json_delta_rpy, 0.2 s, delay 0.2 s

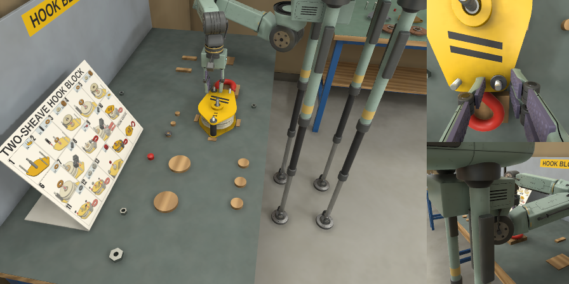R 476 249 924, 0 0 -100, 100 -1 0, 37. Base. Camera 300 1260 1603, 13 -72 -68, -99 -17 0

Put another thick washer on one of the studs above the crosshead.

{"arm": {"position": {"x": 2.5, "y": 3.4, "z": 22.2}, "grip": 0.34}}
